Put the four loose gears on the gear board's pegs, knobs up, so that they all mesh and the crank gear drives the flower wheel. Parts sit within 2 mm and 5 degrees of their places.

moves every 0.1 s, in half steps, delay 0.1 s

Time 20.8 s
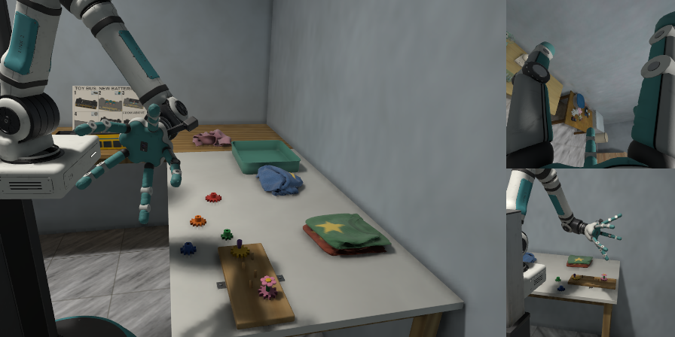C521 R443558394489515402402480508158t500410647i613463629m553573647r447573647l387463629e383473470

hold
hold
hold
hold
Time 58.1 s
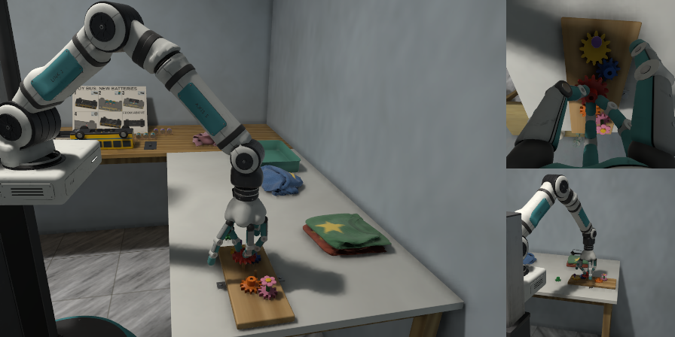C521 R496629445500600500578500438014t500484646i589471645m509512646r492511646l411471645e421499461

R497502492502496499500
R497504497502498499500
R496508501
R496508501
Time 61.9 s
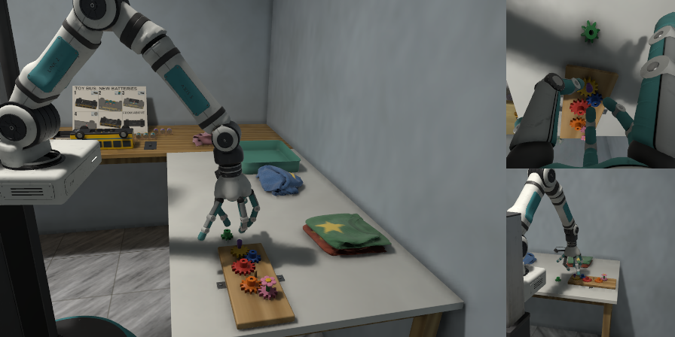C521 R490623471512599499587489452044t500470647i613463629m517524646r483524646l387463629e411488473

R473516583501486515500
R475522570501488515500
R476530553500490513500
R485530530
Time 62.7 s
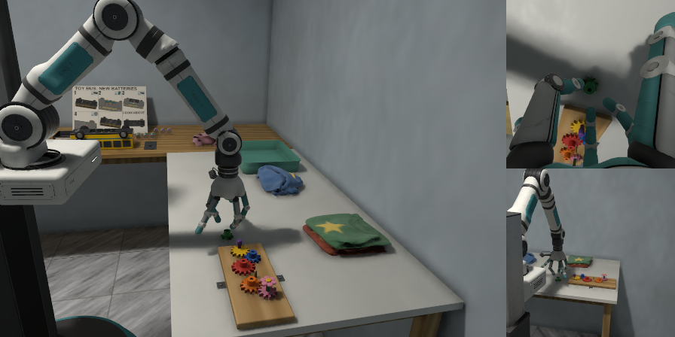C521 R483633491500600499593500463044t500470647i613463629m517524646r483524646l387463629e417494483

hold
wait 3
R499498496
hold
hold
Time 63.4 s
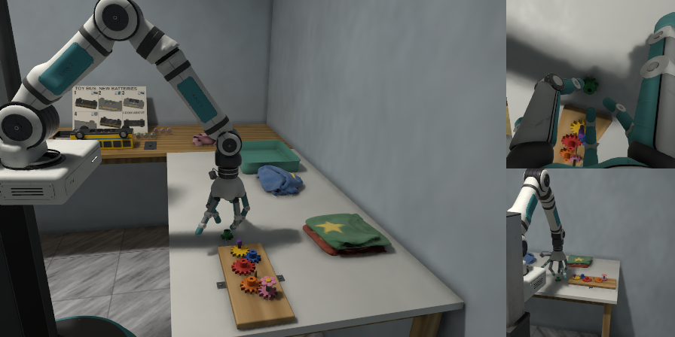C521 R483633491500600500593499463044t500470647i613463629m517524646r483524646l387463629e417494483

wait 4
R497508497501500502500t500504500m498497500r501498500
R497518497t500506500m497496500r502496500
R497522497
R497524497t500506500m497496500r503496500
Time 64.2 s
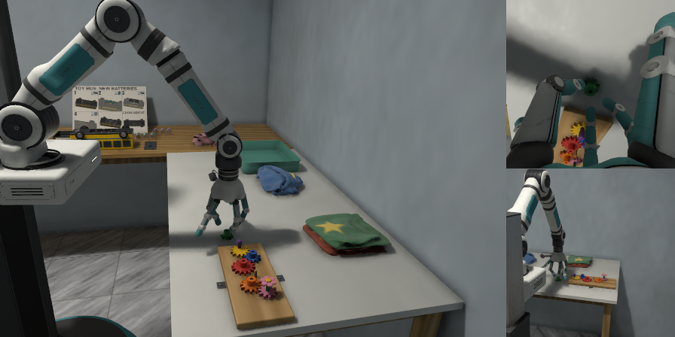C521 R483635490499600500593500463039t500473647i613463629m516522647r483523646l387463629e418495483

R497520497502500499500t500506500m497496500r503496500
R499514498t500506500m497496500
R499508498t500506500m497496500r503496500
R499504498t500506500m497496500r503496500
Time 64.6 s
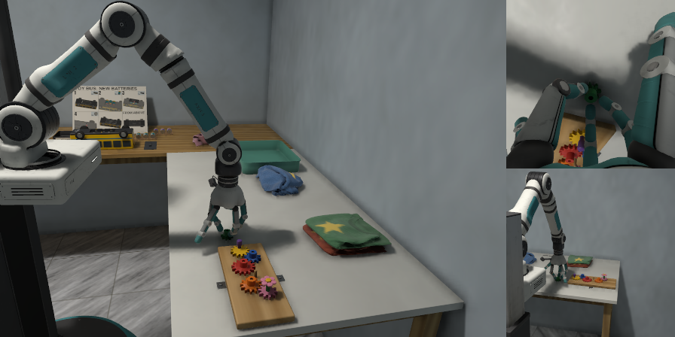C521 R483640490499600500593501463026t500481647i613463629m513517647r487518646l387463629e421498483

Rt500506500m497496500r503496500
Rt500506500m497496500r503496500
Rt500502499m499499499r501500499
Rt500506496i499500501m497496497r503496497l502501501
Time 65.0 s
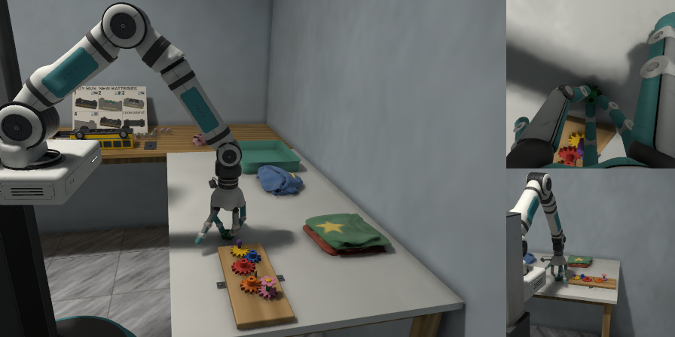C521 R483641490500600500593501463017t500486648i613463629m510514648r489515647l387463629e421498483

R497496499t500511493i496501503m494492494r505492495l504502504
R497484499t500513492i493502506m492490493r507490494l506502505
R499468498i494502505l506502505
R499454498i494502505l506502505
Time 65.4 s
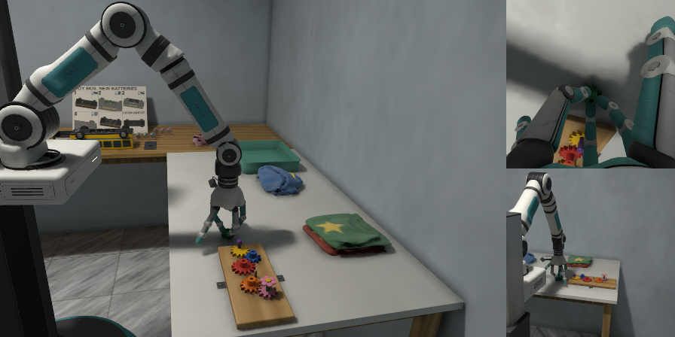C521 R483640490500600500593501463016t500487646i609464633m510514646r489514646l390465632e420497483

R501444496500498500500i494502505l506502505
R509436476500492494500i494502505l506502504
R519436456500486487500i494502504l506502504
R526446439500480481500i497501502l506502504
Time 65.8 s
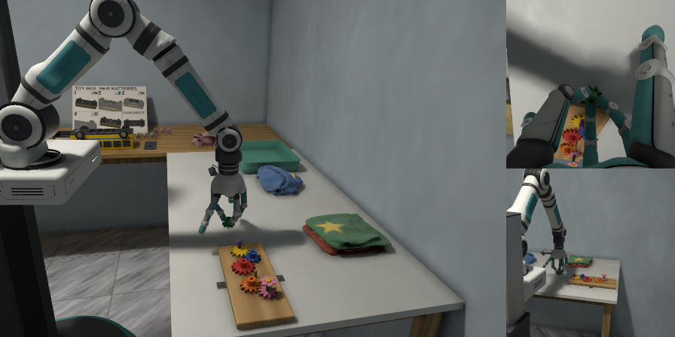C521 R485626487503600500594497467015t500488646i601467639m510514646r489514646l399467639e412489480

R531460428497476478500r507491494l507502504
R533472421493472479500i498501501
R533484417492470482500
R533496411490468491500i497501502l504501502
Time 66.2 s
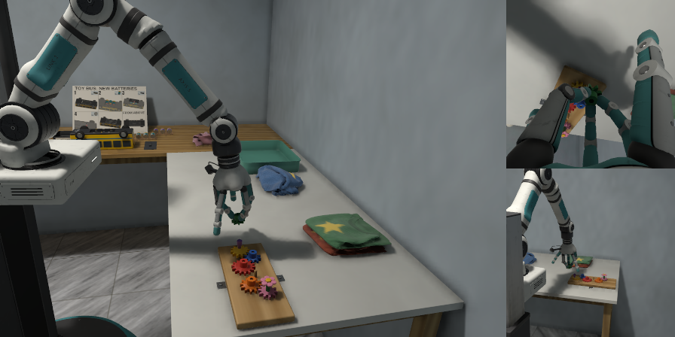C521 R492618471518598499597482486015t500488646i598468641m510514646r490514646l406470643e408486473

R534502408489468499500i497501502l504501502
R532506413491470510500
R526508420493470517500
R522512427496474520500
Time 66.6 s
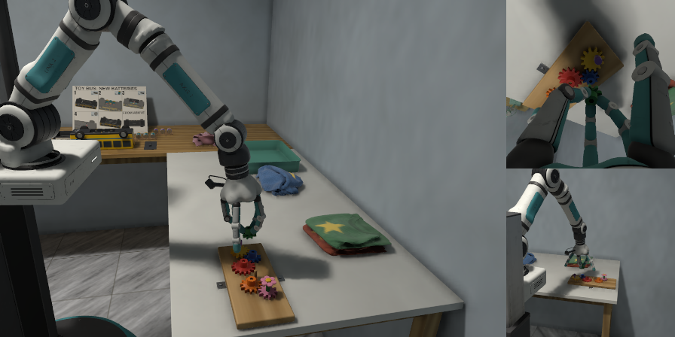C521 R499619452516599498598485511015t500488646i595469643m510514646r490514646l410471645e414492465

R517514437501478521500
R512520449502482518500
R509526459501486515500
R504528475501492508500
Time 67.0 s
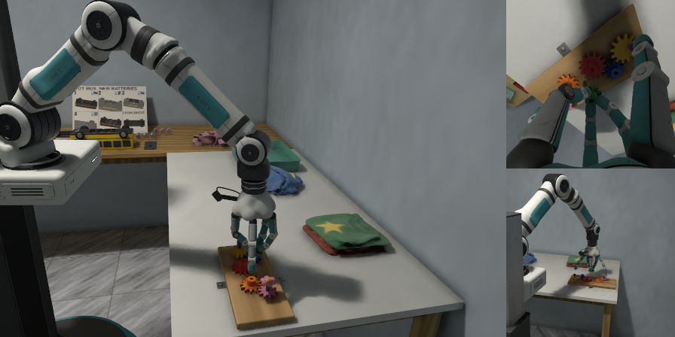C521 R502624439501600500596499527015t500488646i594469643m510514646r490514646l410471645e422502459

R500528487501496502500
R497518497
R496508501
R496502501
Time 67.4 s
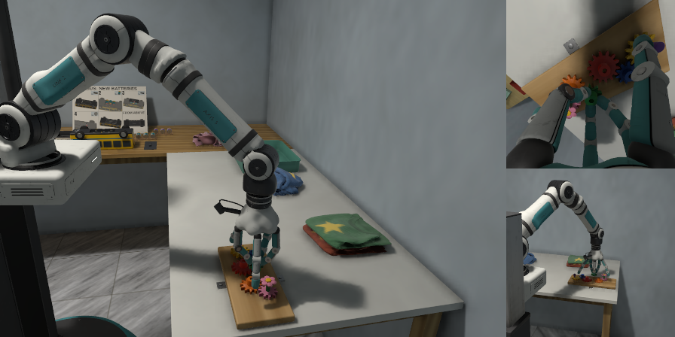C521 R503629436499600500596501530015t500488646i594469643m510514646r490514646l410471645e424505458

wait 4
R498498501
hold
R499498503
hold
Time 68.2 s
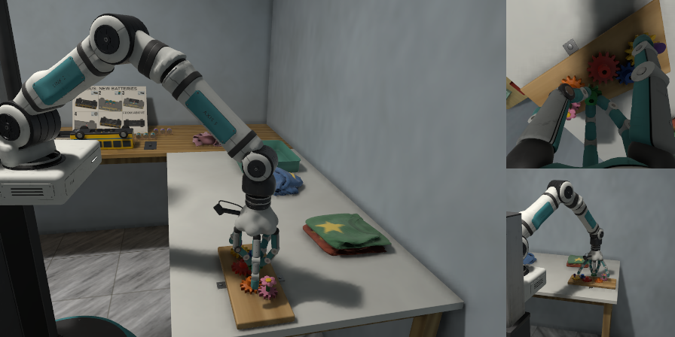C521 R502629436499600500596501529015t500488646i594469643m510514646r490514646l410471645e424505458

hold
R497498499t500511494m491491494r508491494
hold
hold
hold
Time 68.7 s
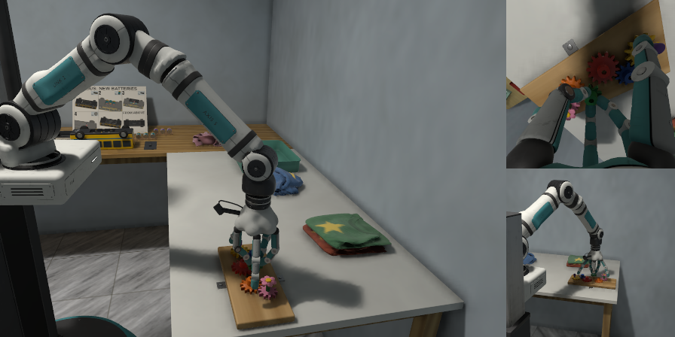C521 R502629437499600500596501529015t500488646i594469643m510514646r490514646l410471645e424505458

hold
R500500500500504500500
R499504498502510499500
R497508499504512499500
R497510499
